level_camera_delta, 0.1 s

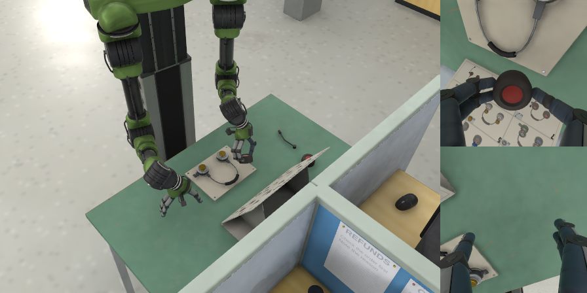R -147 1366 937, 0 100 0, -93 0 -36, 126, tips 0 -75 145, 12 74 147, -12 74 146. L 108 1361 1171, 9 82 -57, 61 41 68, 53, tips 0 35 134, 12 -34 135, -12 -35 135. Base. Camera 2307, 0 74 67, 100 0 0

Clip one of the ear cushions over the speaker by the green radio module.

R500500500t500500501i500500500m500500500 L466486451478462536485t500493498i500505500m500506498
